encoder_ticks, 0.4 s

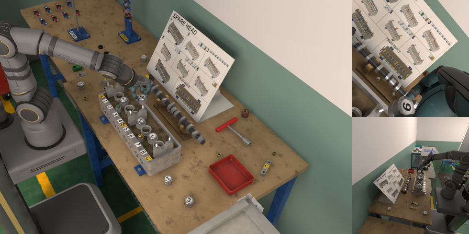R joints 37 -11 0 122 33 44 -56, 393 -157 208, 0 1 -100, 100 1 0, 14, tips 12 21 104, 13 57 105, 5 38 53. Torso joints 488. Base. Camera -42 -1031 1101, 39 58 -72, 84 -54 2
2474,1919,2051,3432,2420,2548,1406,14,12,21,104,13,57,105,5,38,53,488,0,0,2048

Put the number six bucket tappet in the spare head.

2493,2038,1959,3463,2559,2489,1149,0,14,36,100,15,42,101,5,38,53,488,0,0,2048
